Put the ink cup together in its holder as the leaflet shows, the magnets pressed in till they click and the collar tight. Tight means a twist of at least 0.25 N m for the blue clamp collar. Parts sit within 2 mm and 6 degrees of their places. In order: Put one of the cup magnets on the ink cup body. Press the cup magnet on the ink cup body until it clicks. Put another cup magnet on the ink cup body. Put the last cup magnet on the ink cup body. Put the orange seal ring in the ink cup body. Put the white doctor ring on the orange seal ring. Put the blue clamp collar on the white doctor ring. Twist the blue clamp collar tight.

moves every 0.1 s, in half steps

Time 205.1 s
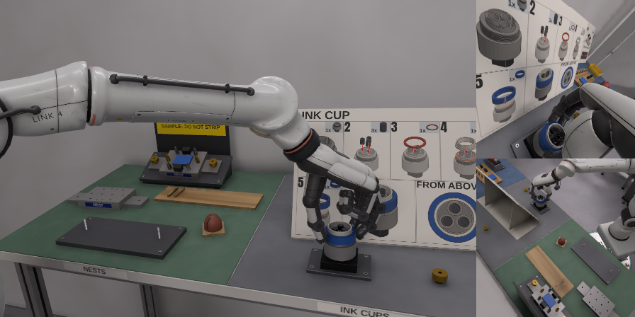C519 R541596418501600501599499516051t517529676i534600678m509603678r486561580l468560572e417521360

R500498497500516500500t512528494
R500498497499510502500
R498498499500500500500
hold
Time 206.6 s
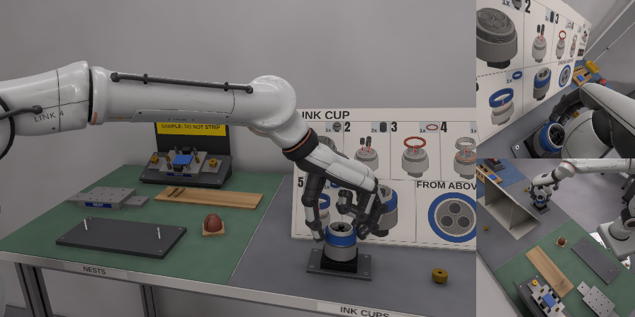C519 R541596418501600501599499513061t518524677i534605678m508608678r486561580l468560572e417521361

Rt502488500i500514500m500513499r500497509l501496507
Rt502488500i499515500m500513499r500500507l501498504
Rm500507500r500499504l501497504
Ri500504500r500500503l501498504
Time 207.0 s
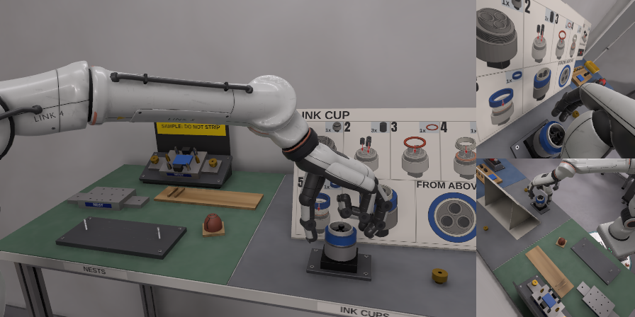C519 R541596418501600501599499513089t521512677i533622678m509622678r486558588l469555580e417521361

Rr500500503
Rr500500503l501500502
Rr500500503l501501502
hold
Rr500499502l500501502
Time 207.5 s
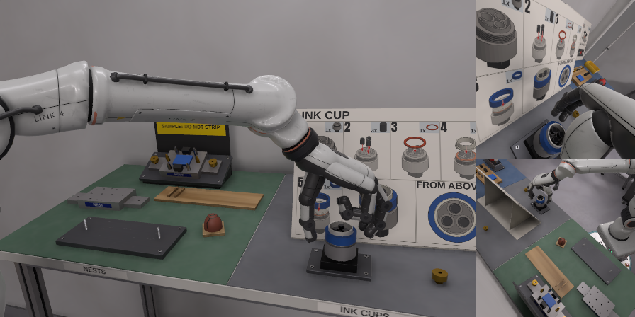C519 R541596418501600501599499513090t521511677i534622678m509622678r486558593l470555584e417521361

R498496499
hold
R498490499
R497484497501498498500
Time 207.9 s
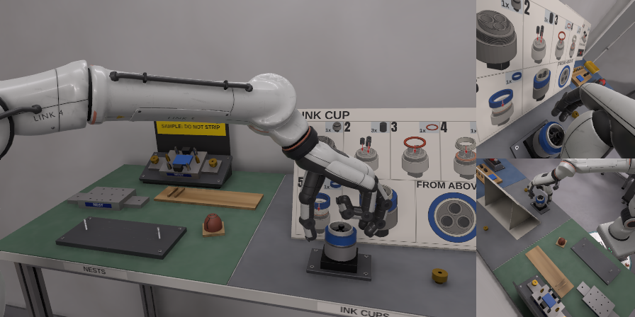C519 R541595418501600501599499513090t521511677i534622678m509622678r486557594l470556585e417521361

R494472498499492494500
R489460494499488492500
R484450492499482489500
R479448491499476486500
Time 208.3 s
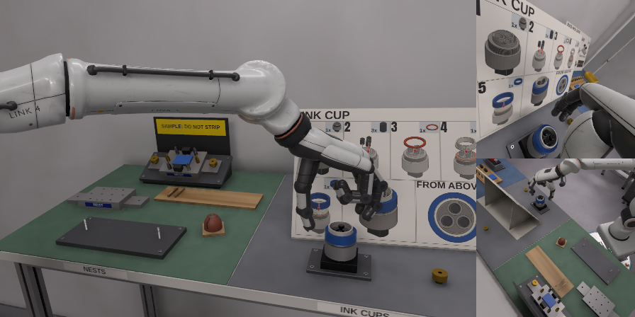C519 R539586417508600500597492524090t521511677i534622678m509622678r486557594l470556585e412520358

R474450487500472484500
R470454486501472483500
R469458485504472483500
R468460482504470483500
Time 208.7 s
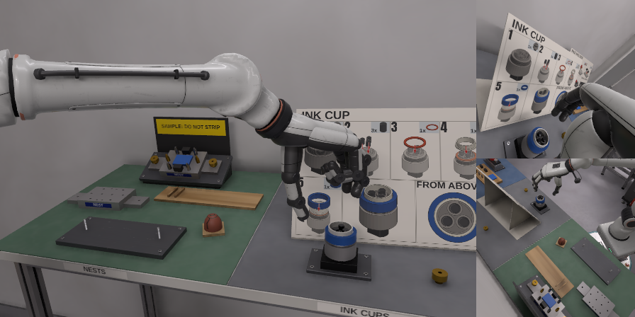C519 R533577414521598505587479544090t521511677i534622678m509622678r486557594l470556585e400519352

R467462481504470485500
R467464481504470485500
R471466482506472487500
R475472483506478489500
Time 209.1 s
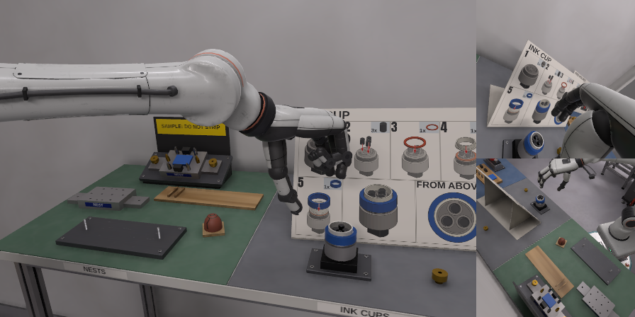C519 R527569411531594513573468561090t521511677i534622678m509622678r486557594l470556585e389520348

R482480488506484492500
R486486491504488495500
R493494497501492498500
hold
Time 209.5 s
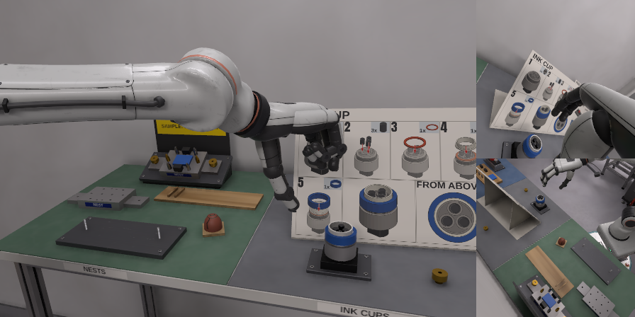C519 R525566410533593518566464566090t521511677i534622678m509622678r486557594l470556585e385521348

hold
hold
hold
hold
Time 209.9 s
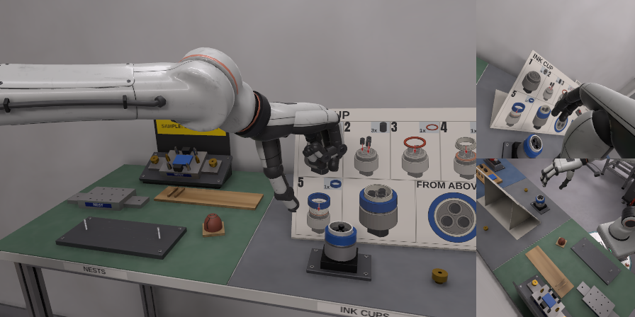C519 R525566410533593518566464566090t521511677i534622678m509622678r486557594l470556585e385520348

hold
hold
hold
hold
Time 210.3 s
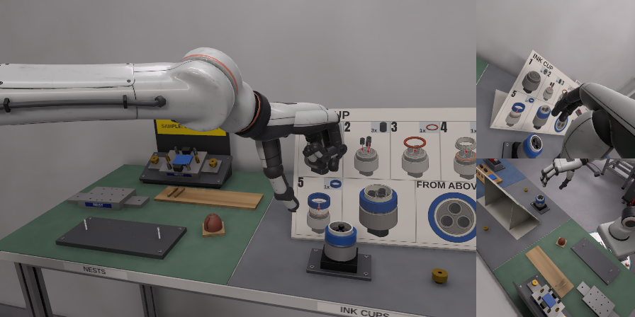C519 R525566410533593518566464566090t521511677i534622678m509622678r486557594l470556585e385520348

done
